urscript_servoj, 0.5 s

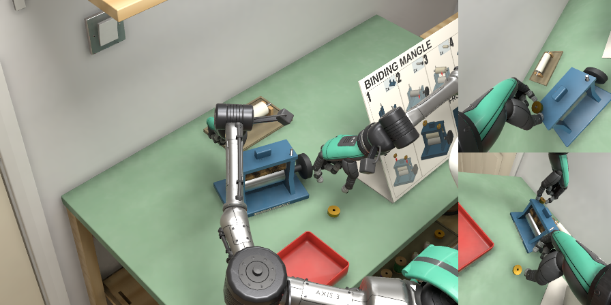R joints 114 32 -87 124 -115 82 -103, 454 23 923, 0 0 -100, 96 29 0, 26, tips 15 18 125, 16 75 126, 6 44 74, -10 40 66, -21 39 59. L joints 110 45 -83 87 89 -65 7, 640 138 954, 0 0 -100, -81 59 0, 16, tips 15 -25 125, 16 -69 126, 6 -44 74, -10 -40 66, -21 -39 59. Torso joints 150. Base. Camera -108 850 1967, 52 -49 -70, -68 -74 1
servoj([1.9883, 0.5587, -1.5252, 2.1580, -2.0082, 1.4370, -1.7991]) # right
rq_move(186) # right
set_thumb([0.015, 0.018, 0.125]) # right
set_index([0.016, 0.075, 0.126]) # right
set_middle([0.006, 0.044, 0.074]) # right
set_ring([-0.010, 0.040, 0.066]) # right
set_little([-0.021, 0.039, 0.059]) # right
servoj([1.9224, 0.7847, -1.4470, 1.5129, 1.5599, -1.1264, 0.1206]) # left
rq_move(211) # left
set_thumb([0.015, -0.025, 0.125]) # left
set_index([0.016, -0.069, 0.126]) # left
set_middle([0.006, -0.044, 0.074]) # left
set_ring([-0.010, -0.040, 0.066]) # left
set_little([-0.021, -0.039, 0.059]) # left
set_torso([0.150])
set_base([0.000, 0.000, 0.0000])

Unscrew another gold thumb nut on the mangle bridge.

servoj([1.9886, 0.5587, -1.5250, 2.1589, -2.0081, 1.4375, -1.7984]) # right
set_thumb([0.015, 0.019, 0.125]) # right
set_ring([-0.010, 0.040, 0.065]) # right
servoj([1.9234, 0.7844, -1.4469, 1.5128, 1.5588, -1.1279, 0.1234]) # left
rq_move(255) # left
set_thumb([0.016, -0.036, 0.122]) # left
set_index([0.016, -0.057, 0.123]) # left
set_middle([0.006, -0.044, 0.073]) # left
set_ring([-0.010, -0.040, 0.065]) # left
set_little([-0.021, -0.039, 0.058]) # left
